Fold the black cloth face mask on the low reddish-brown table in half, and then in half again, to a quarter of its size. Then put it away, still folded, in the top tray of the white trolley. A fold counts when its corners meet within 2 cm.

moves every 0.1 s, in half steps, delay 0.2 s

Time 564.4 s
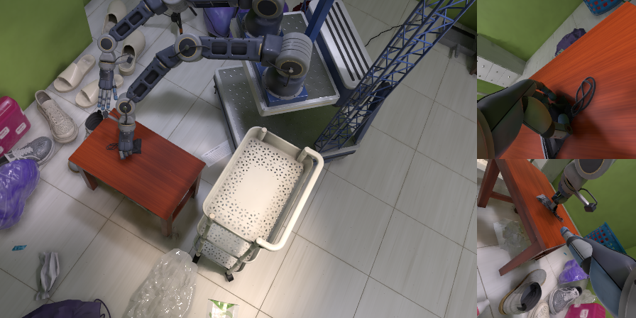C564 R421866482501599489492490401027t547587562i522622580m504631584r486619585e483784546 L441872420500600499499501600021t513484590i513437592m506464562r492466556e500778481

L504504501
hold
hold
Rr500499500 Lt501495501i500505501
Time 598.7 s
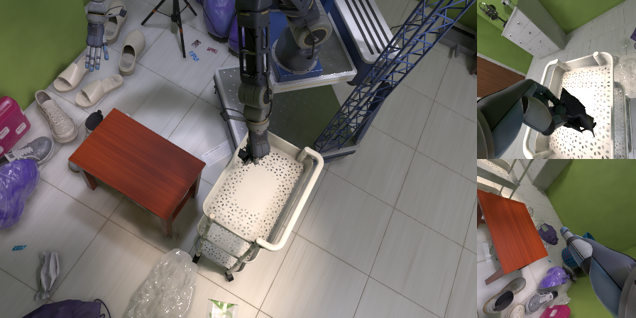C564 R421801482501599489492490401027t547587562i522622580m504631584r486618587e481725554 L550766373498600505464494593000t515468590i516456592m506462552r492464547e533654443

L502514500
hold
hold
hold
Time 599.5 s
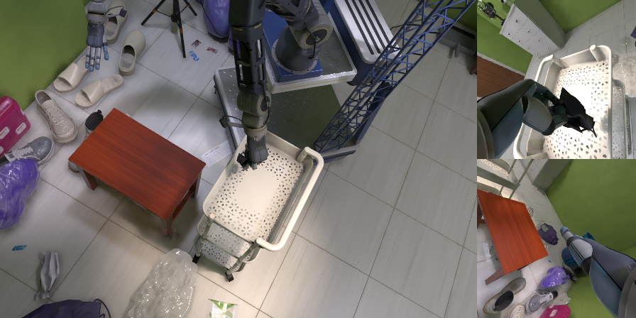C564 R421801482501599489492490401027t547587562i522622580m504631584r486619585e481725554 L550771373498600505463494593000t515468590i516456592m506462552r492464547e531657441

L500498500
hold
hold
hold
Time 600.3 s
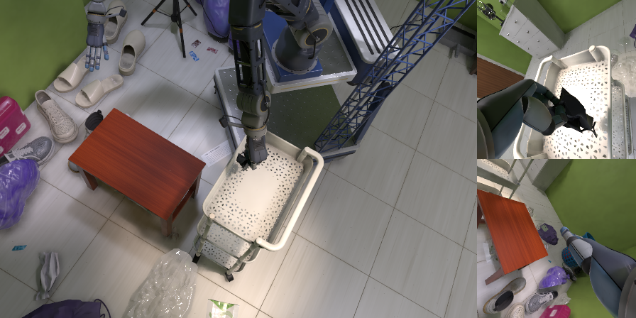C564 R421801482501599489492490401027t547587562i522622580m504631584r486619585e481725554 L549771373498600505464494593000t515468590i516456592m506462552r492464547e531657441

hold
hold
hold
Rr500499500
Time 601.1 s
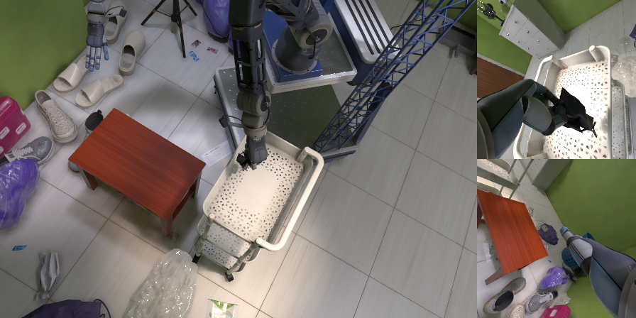C564 R421801482501599489492490401027t547587562i522622580m504631584r485618586e481725554 L549771373498600505464494593000t515468590i516456592m506462552r492464547e531657441

Rr500503496 L504518491
L507526487
L507530487
L508532485
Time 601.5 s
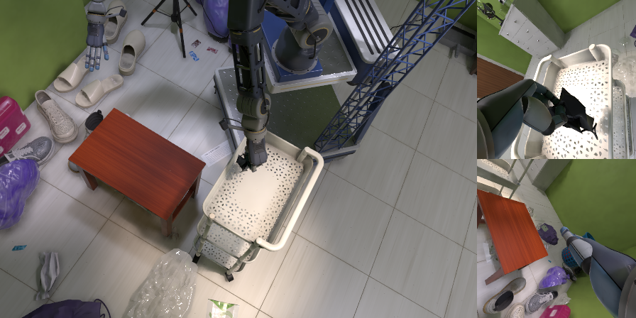C564 R421801482501599489492490401027t547587562i522622580m504631584r485619585e481725554 L550775371498600505464494593000t515468590i516456592m506462552r492464547e530660437

L508532483
L509532481
L509532480
L511530480
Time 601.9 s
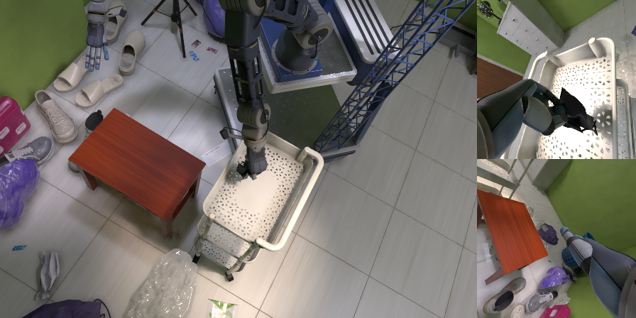C564 R421801482501599489492490401027t547587562i522622580m504631584r485619585e481725554 L551782367498600505464494593000t515468590i516456592m506462552r492464547e528666430

L509528480
L510526478
L511526478
Rr500499500 L509524480
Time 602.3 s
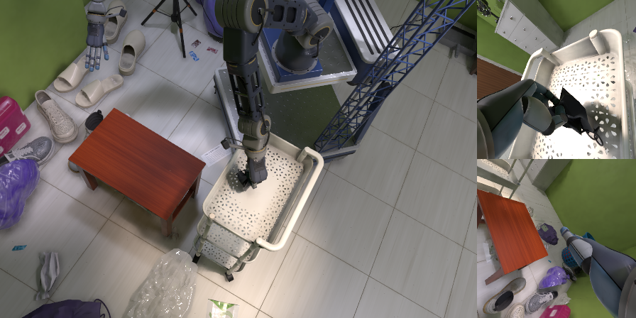C564 R421801482501599489492490401027t547587562i522622580m504631584r485619585e481725554 L553789362498600505464494593000t515468590i516456592m506462552r492464547e528672423

Rr500502497 L510522478498500500500
Rr500503496 L510522476
L511522478
L511520478
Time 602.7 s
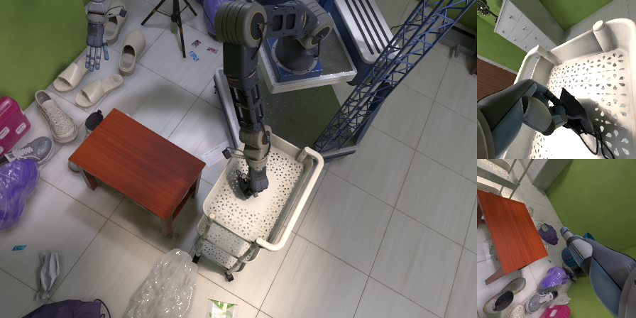C564 R421801482501599489492490401027t547587562i522622580m504631584r486618586e481725554 L555795357498600504464495593000t515468590i516456592m506462552r492464547e528678417

L510518476
L510516476
L510514476
L512512476
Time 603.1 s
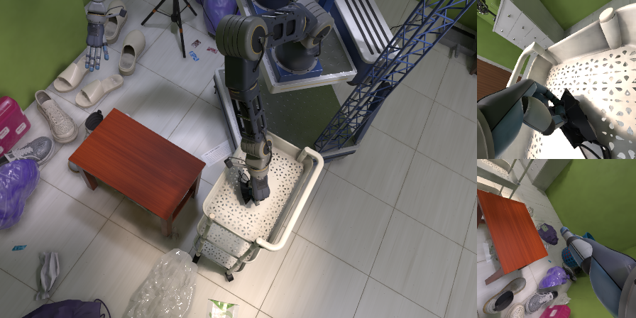C564 R421801482501599489492490401027t547587562i522622580m504631584r486619585e481725554 L557799352498600504464495593000t515468590i516456592m506462552r492464547e530682412

L512512476
L512512476
L510512478
L509508481
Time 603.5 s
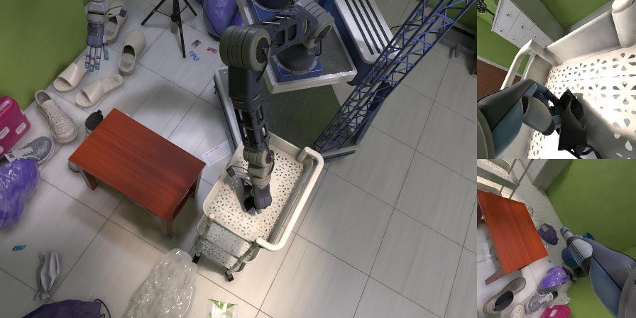C564 R421801482501599489492490401027t547587562i522622580m504631584r486619585e481725554 L560802346498600505464495593000t515468590i516456592m506462552r492464547e533686407

L505506487
Rr500499500 L504502493
Rr500502497
hold
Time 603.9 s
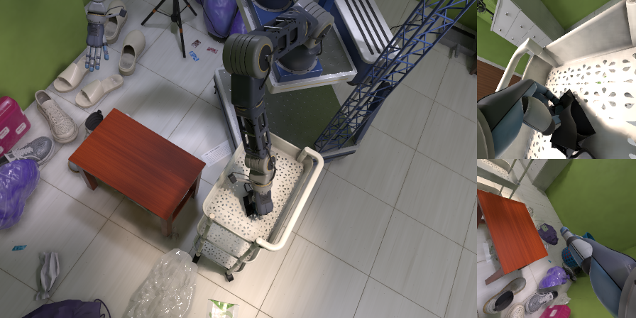C564 R421801482501599489492490401027t547587562i522622580m504631584r486619586e481725554 L561804343498600505464495593000t515468590i516456592m506462552r492464547e534688405

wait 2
L500500500
L500502498
L502506499
L502506499
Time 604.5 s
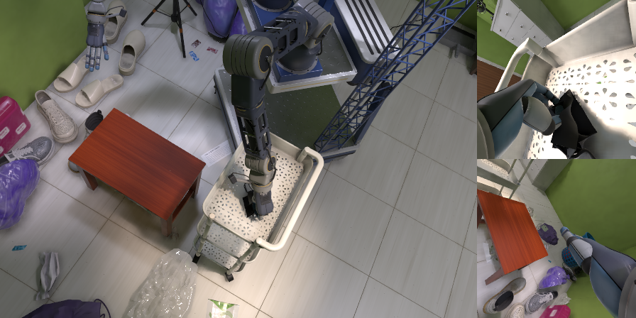C564 R421801482501599489492490401027t547587562i522622580m504631584r486619586e481725554 L561804343498600504464495593000t515468590i516456592m506462552r492464547e534688404

L502504499
L502504500502500500500
hold
hold
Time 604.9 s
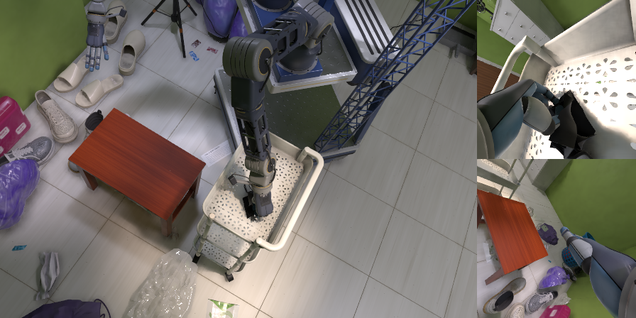C564 R421801482501599489492490401027t547587562i522622580m504631584r486619585e481725554 L561806343498600505464495593000t515468590i516456592m506462552r492464547e535689404

hold
L502498499t501492496i502508494m500500501
L503498497t500500499i500499498m500501504r500501503
L503498495t500508500i499489499m500500506r500502506
L506498493498498501500t499511502i498486500m500501508r500501506
L506496493t499511503r500501505
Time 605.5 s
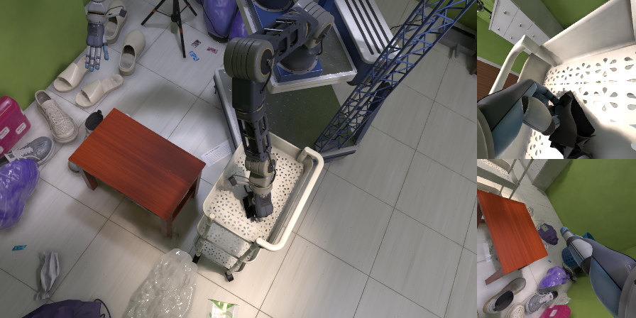C564 R421801482501599489492490401027t547587562i522622580m504631584r486619585e481725554 L561806342498600505464494593000t515469589i516455591m506463555r492464549e535689403

L504496493500500500500t499505501m499501504r500501503
L504492493
L503488495t500500499m500500501
L503482497
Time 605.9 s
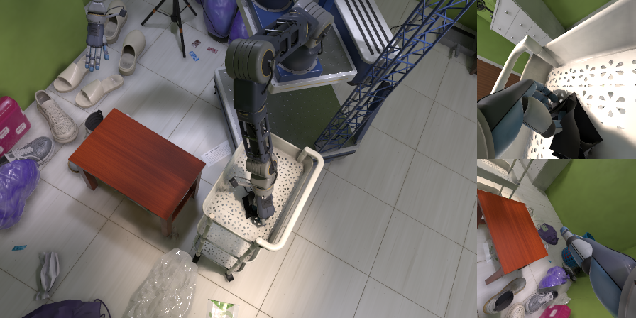C564 R421801482501599489492490401027t547587562i522622580m504631584r486619585e481725554 L562805341498600505464495593014t514479591i514442592m505464562r492466555e537689402

Rr500499500 L502478499
Rr499502497 L502474499
L501472502
L499466512
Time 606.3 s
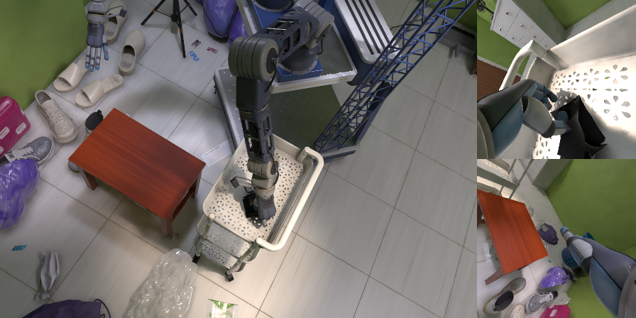C564 R421801482501599489492490401027t547587562i522622580m504631584r486618587e481725554 L562801340498600505464495593014t514479591i514442592m505464562r492466555e538685403

Rr500503496 L496458524
Rr500503496 L494452532
L492452533
L493460527
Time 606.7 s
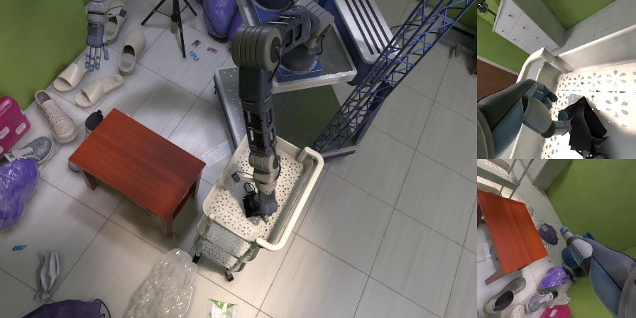C564 R421801482501599489492490401027t547587562i522622580m504631584r485619586e481725554 L562793343498600505464495593014t514479591i514442592m505464562r492466555e538677408

L497470520
L499484512
hold
hold
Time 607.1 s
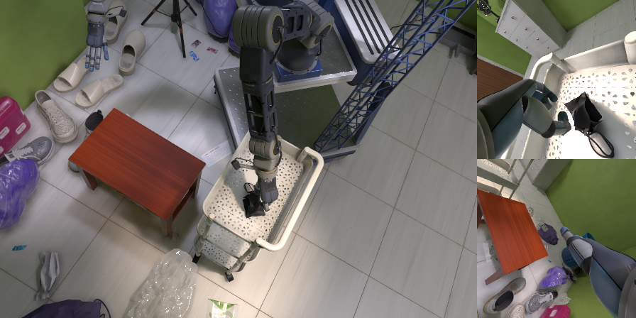C564 R421801482501599489492490401027t547587562i522622580m504631584r485619585e481725554 L560786348498600505464495593014t514479591i514442592m505464562r492466555e537671414

hold
L503504515500506500500
L503508530500514500500
Rr500499500 L502512542500522500500e490502506
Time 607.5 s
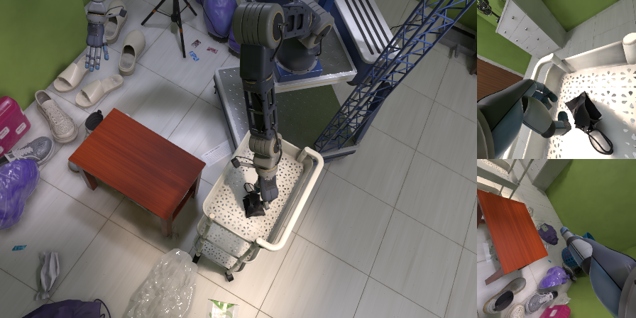C564 R421801482501599489492490401027t547587562i522622580m504631584r485619585e481725554 L561786350498600505465495594014t514479591i514442592m505464562r492466555e537671414

Rr500502497 L504516552500526500500e486506507
Rr500503496 L505518557500526500500e489506503
L505516555500524500500
L504512544500520500500
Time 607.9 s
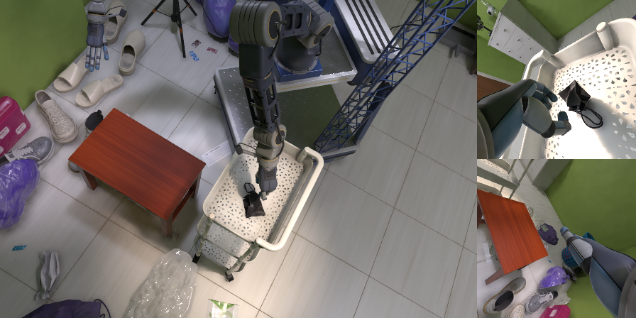C564 R421801482501599489492490401027t547587562i522622580m504631584r486618586e481725554 L561790361499600505483495598014t514479591i514442592m505464562r492466555e535671415

L503510532500516500500
L502504517
hold
hold
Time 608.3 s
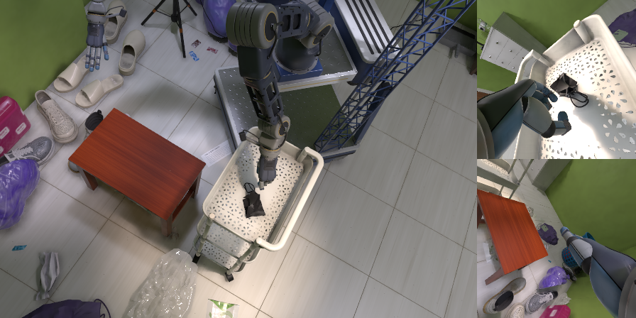C564 R421801482501599489492490401027t547587562i522622580m504631584r486619585e481725554 L561792368500600505494495600014t514479591i514442592m505464562r492466555e534673415

hold
L493506502498492500500t501495500i501505500
L482512506496484499500
L473518510496476499500t500496500
L469522511496470501500t500500499i500501499
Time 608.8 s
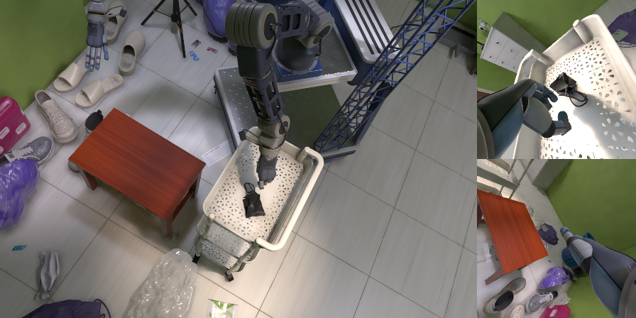C564 R421801482501599489492490401027t547587562i522622580m504631584r486619585e481725554 L560793368500600504490496599010t514477591i515444592m505464562r492466555e530675417

Rr500499500 L469524507496472501500t500498498i500503498m500500498r500500498
Rr500502497 L479526503496478499500t500502500i500501500m499500500r499500500
L488526499498486500500t500499500i500503500m500500499r500500499
L495524495498492500500t500501501i500500501m500500501r500500501
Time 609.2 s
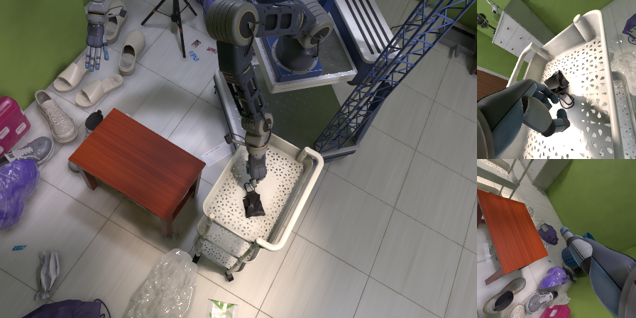C564 R421801482501599489492490401027t547587562i522622580m504631584r486618587e481725554 L554798369499600501471499596006t515474589i515448590m505464561r492466554e520682424

L500520492500494500500t500497499i500502499m500500499r500499500
L501518494500496500500t500499501i500499501m500500501r500500501
L501514494
L503512495
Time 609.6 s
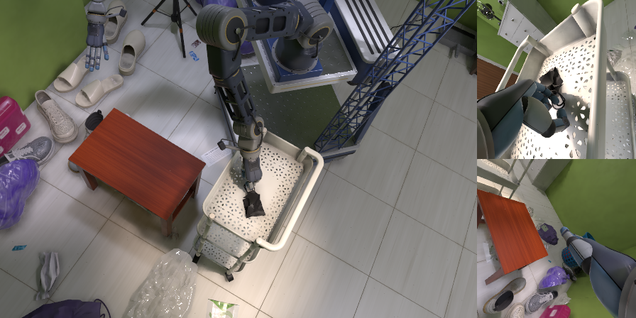C564 R421801482501599489492490401027t547587562i522622580m504631584r486619586e481725554 L552804368500600500464500593005t515474590i515449591m505464561r492466555e518688423

L503510495i500499500
L501506496
hold
L502502500
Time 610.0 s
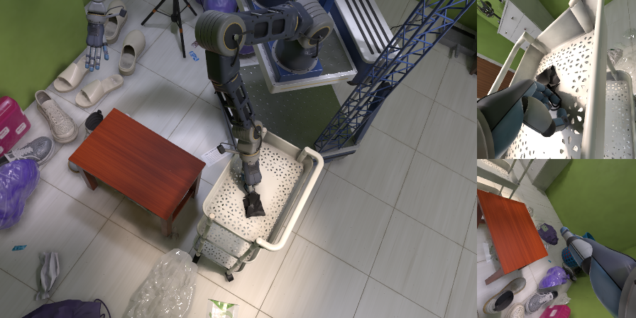C564 R421801482501599489492490401027t547587562i522622580m504631584r486619585e481725554 L553806367500600500464500593005t515474591i515448592m505464562r492466555e517690422

hold
Li499499500
Lt500495500i500504501
hold
Li500505501
Lt500497500i501505500
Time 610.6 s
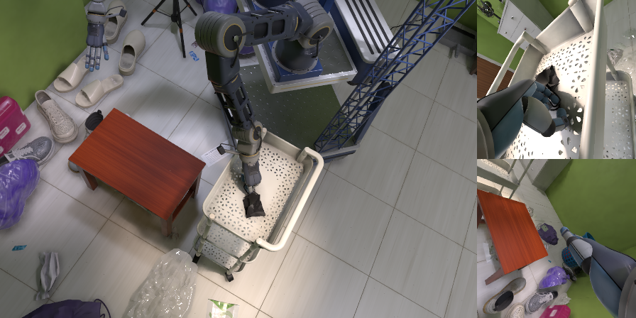C564 R421801482501599489492490401027t547587562i522622580m504631584r486619585e481725554 L553807367500600500464500593002t515471591i515449591m505464562r492466555e517690422

Li501505500
Lt500497500i501505500
L501502502t500496500i500504500
Li500505499
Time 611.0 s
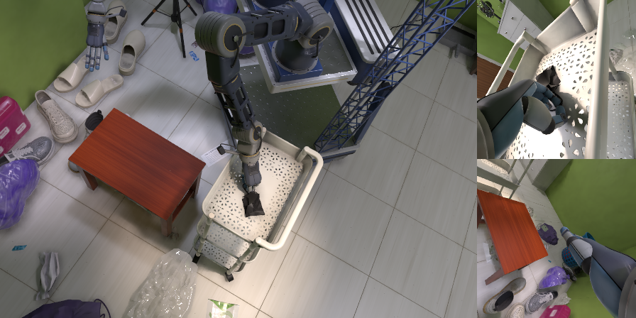C564 R421801482501599489492490401027t547587562i522622580m504631584r486619585e481725554 L553807367500600500464500593000t515468591i516455592m505464562r492466555e517690422

Lt500495499
Rr500499500 Lt500498499i500502499
Rr500502497 Lt501495497i501505497m500500498r500499498
Lm500500497r500500497
hold
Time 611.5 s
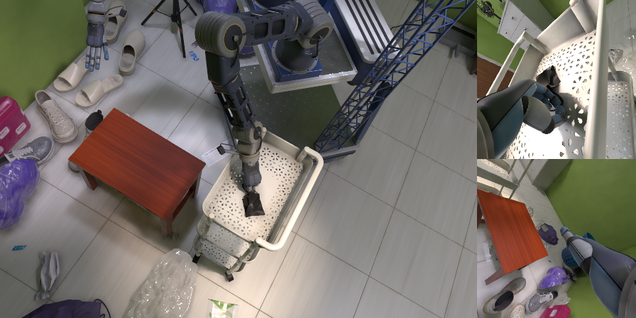C564 R421801482501599489492490401027t547587562i522622580m504631584r486618586e481725554 L553807367500600500464500593000t514467591i516456592m505464561r492466554e517690422

Lm500500497r500500498
Rr499503496 Lr500500498
L502498500m500500497r500500498
L501496502r500500498
L501496502m500500497r500499498
L501490502
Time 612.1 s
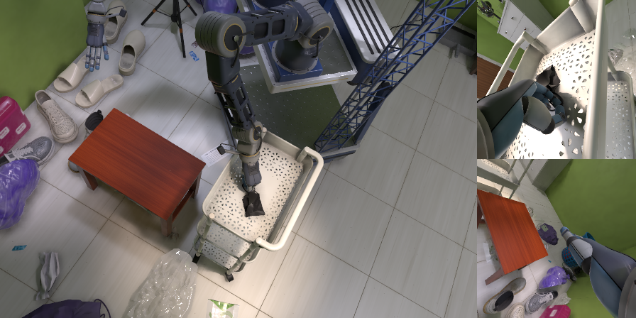C564 R421801482501599489492490401027t547587562i522622580m504631584r485619585e481725554 L553806367500600500464500593000t514467591i516457592m505464557r492466550e517690422

L501486502m500499498r500499499
L501484504r500499499
L501484502500500498500
L501488502
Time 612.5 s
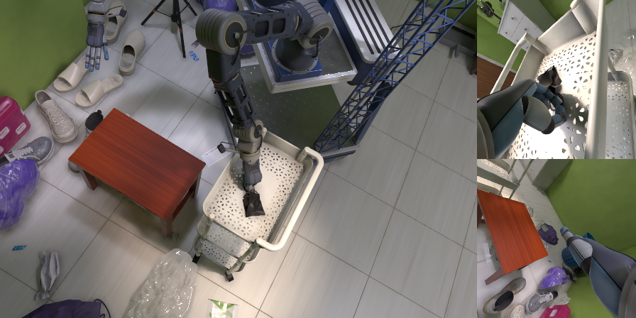C564 R421801482501599489492490401027t547587562i522622580m504631584r485619585e481725554 L553804368500600500464500593000t514467591i516457592m506463554r492465549e518688423

L501492502
Rr500499500 L501494502
Rr500502497
Rr500503496
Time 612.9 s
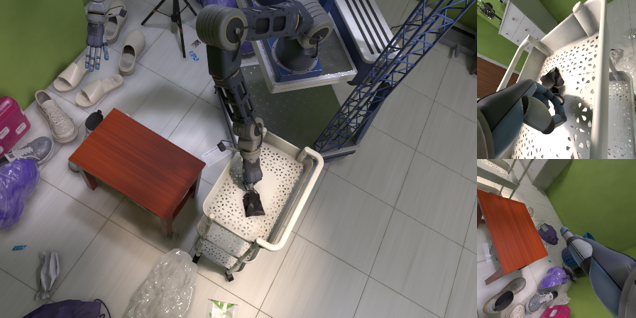C564 R421801482501599489492490401027t547587562i522622580m504631584r485619586e481725554 L553802368501600500464500593000t514467591i516457592m506463554r492464548e518686424

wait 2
L503492497
L504482493
L506474491
L507470489500500502500
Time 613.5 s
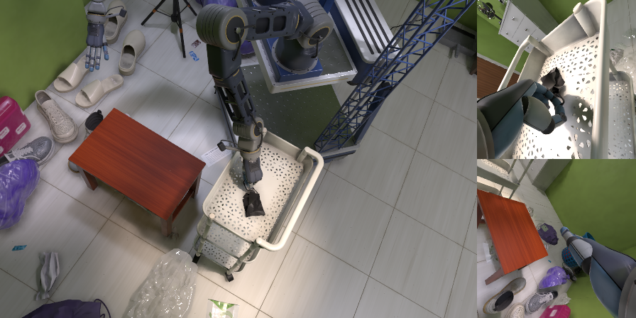C564 R421801482501599489492490401027t547587562i522622580m504631584r485619585e481725554 L553801367501600500464500593000t514467591i516457592m506463554r492464548e519684424

L507468487
L507468487
L508468485
L506468483
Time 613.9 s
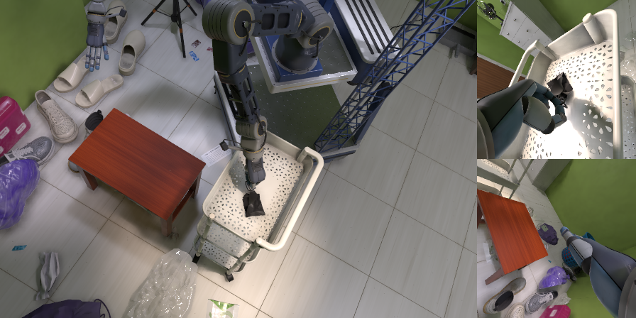C564 R421801482501599489492490401027t547587562i522622580m504631584r485619585e481725554 L554795365500600500464500593000t514467591i516457592m506463554r492464548e522678424

L509468481
Rr500499500 L509468480
Rr500502497 L510470478
L511472478
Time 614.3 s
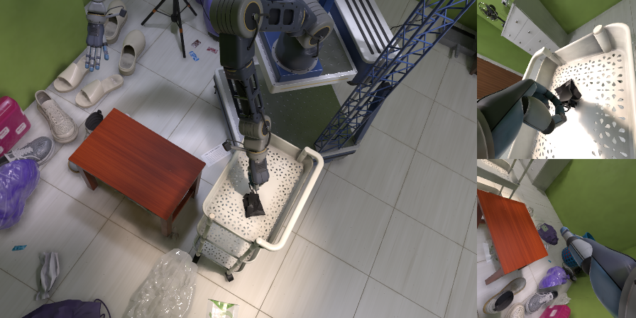C564 R421801482501599489492490401027t547587562i522622580m504631584r485619585e481725554 L556788361500600500464500593000t514467591i516457592m506463554r492464548e527672423

L512470476
L510470476
L510470478
L511470478
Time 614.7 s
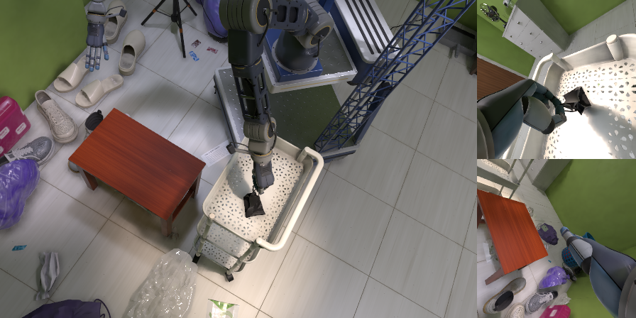C564 R421801482501599489492490401027t547587562i522622580m504631584r486619586e481725554 L558782356500600500464500593000t514467591i516457592m506463554r492464548e532668422

L509470480
L509472481
L509472481
L508472483
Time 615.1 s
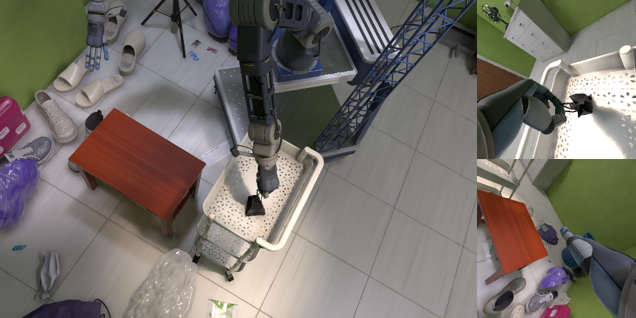C564 R421801482501599489492490401027t547587562i522622580m504631584r486619585e481725554 L559776351500600500464500593000t514467591i516457592m506463554r492464548e536664422

L507476487
L504482491
L503490495
hold
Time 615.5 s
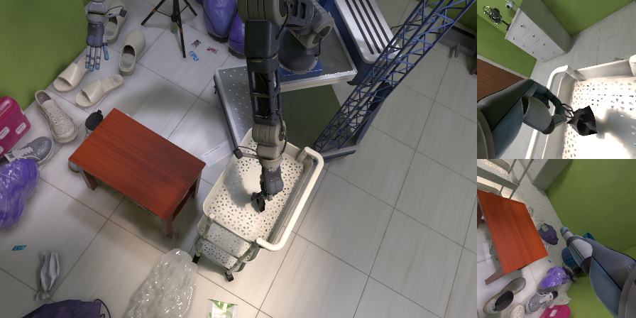C564 R421801482501599489492490401027t547587562i522622580m504631584r486619585e481725554 L561770348500600500464500593000t514467591i516457592m506463554r492464548e540661422

hold
hold
hold
hold
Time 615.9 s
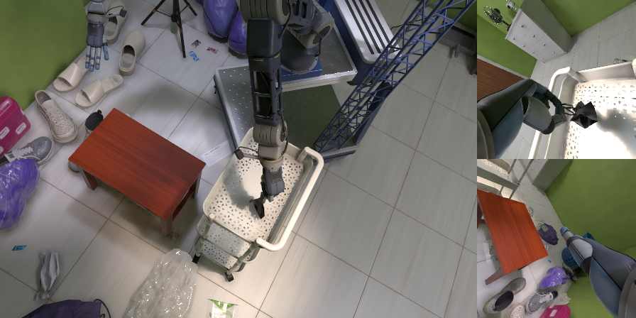C564 R421801482501599489492490401027t547587562i522622580m504631584r486619585e481725554 L561770347500600500464500593000t514467591i516457592m506463554r492464548e540660422

L501500502
hold
hold
hold
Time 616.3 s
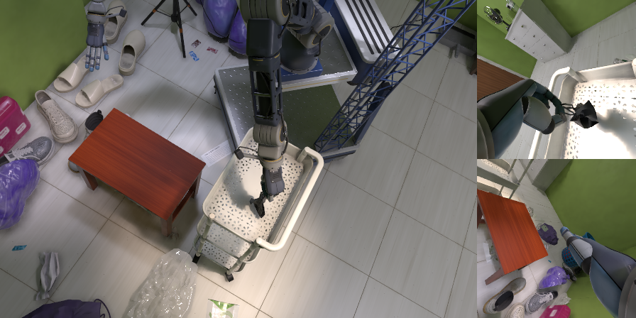C564 R421801482501599489492490401027t547587562i522622580m504631584r486619585e481725554 L561770347500600500464500593000t514467591i516457592m506463554r492464548e540660422

Rr500499500
Rr500502497
hold
hold
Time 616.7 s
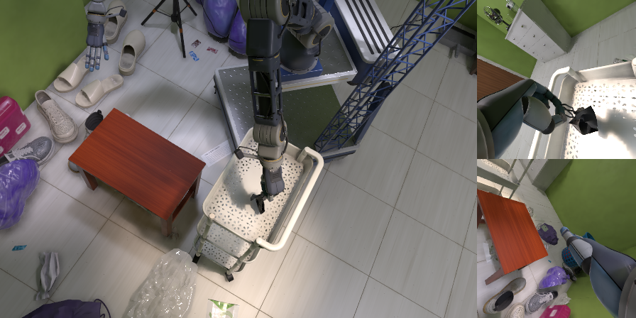C564 R421801482501599489492490401027t547587562i522622580m504631584r486618587e481725554 L561770347500600500464500593000t514467591i516457592m506463554r492464548e540660422

hold
hold
hold
hold
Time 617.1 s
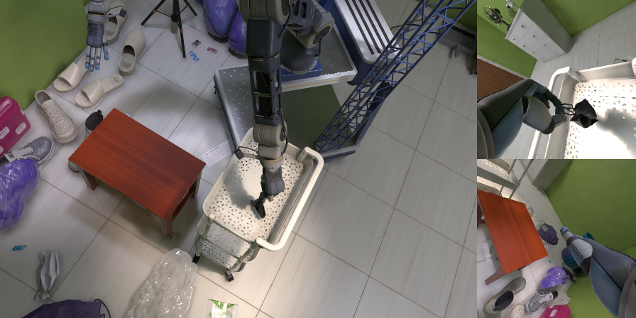C564 R421801482501599489492490401027t547587562i522622580m504631584r486619586e481725554 L561770347500600500464500593000t514467591i516457592m506463554r492464548e540660422

hold
hold
hold
hold
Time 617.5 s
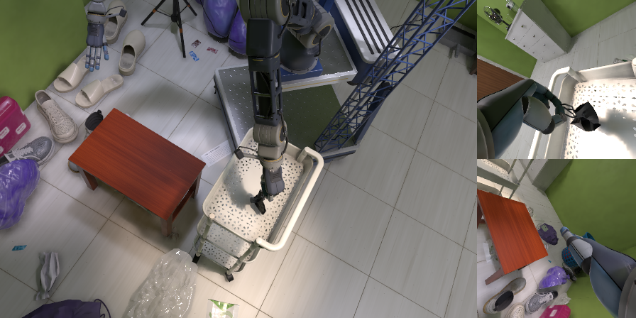C564 R421801482501599489492490401027t547587562i522622580m504631584r486619585e481725554 L561770347500600500464500593000t514467591i516457592m506463554r492464548e540660422

hold
hold
hold
hold
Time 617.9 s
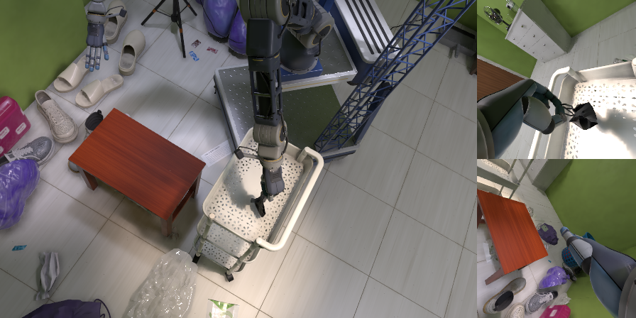C564 R421801482501599489492490401027t547587562i522622580m504631584r486619585e481725554 L561770347500600500464500593000t514467591i516457592m506463554r492464548e540660422

hold
hold
hold
hold
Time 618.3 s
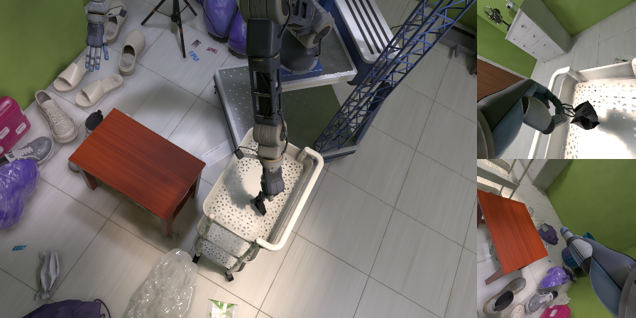C564 R421801482501599489492490401027t547587562i522622580m504631584r486619585e481725554 L561770347500600500464500593000t514467591i516457592m506463554r492464548e540660422

hold
hold
Rr500499500
Rr499502497
L499500496
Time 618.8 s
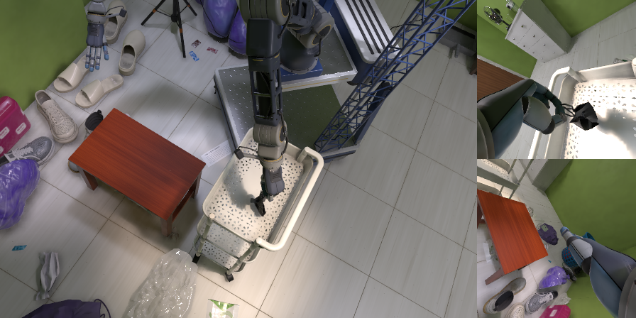C564 R421801482501599489492490401027t547587562i522622580m504631584r486619586e481725554 L561770347500600500464500593000t514467591i516457592m506463554r492464548e540660422

L497502489
L496506483
Rr500503496 L493508480
L493514486
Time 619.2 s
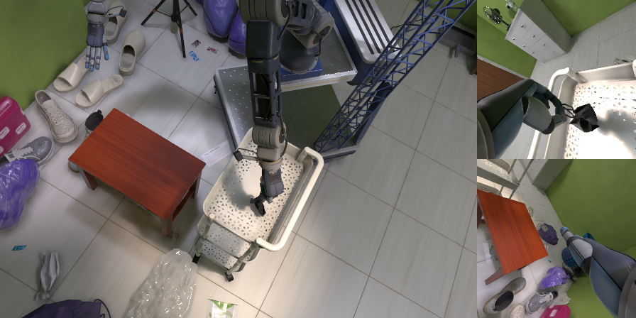C564 R421801482501599489492490401027t547587562i522622580m504631584r485619586e481725554 L560771345500600500464500593000t514467591i516457592m506463554r492464548e539662420

L495520497
L497524505
L497524512
L500526518
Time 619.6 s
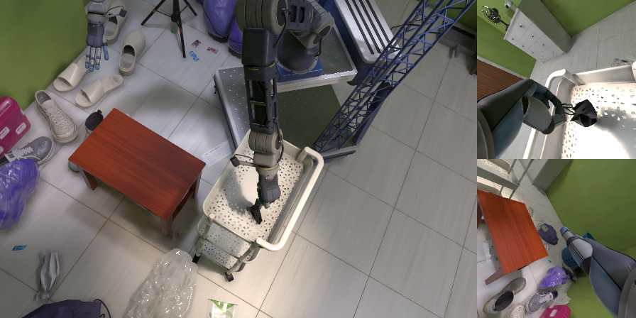C564 R421801482501599489492490401027t547587562i522622580m504631584r485619585e481725554 L559775344500600500464500593000t514467591i516457592m506463554r492464548e537666418

L499524520
L497524520
L499524522
L499524522
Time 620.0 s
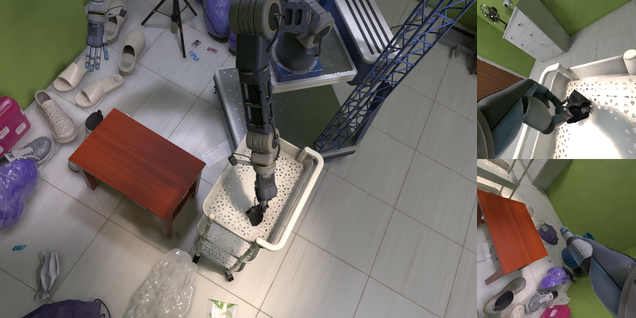C564 R421801482501599489492490401027t547587562i522622580m504631584r485619585e481725554 L558781348500600500464500593000t514467591i516457592m506463554r492464548e534669418

L499524522
Rr500499500 L498524524
Rr500502497 L498522524
L500522525
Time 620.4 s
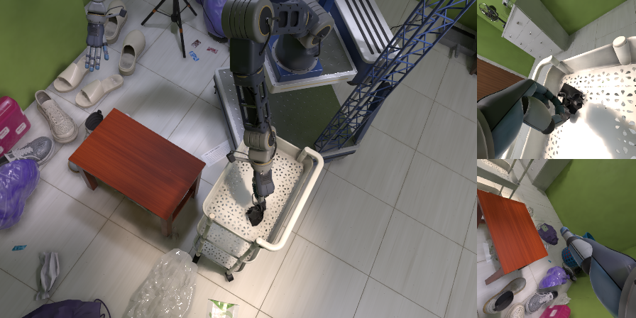C564 R421801482501599489492490401027t547587562i522622580m504631584r485619586e481725554 L557787353500600500464500593000t514467591i516457592m506463554r492464548e531673418

L501522523
L498522524
L498520524
L499518522
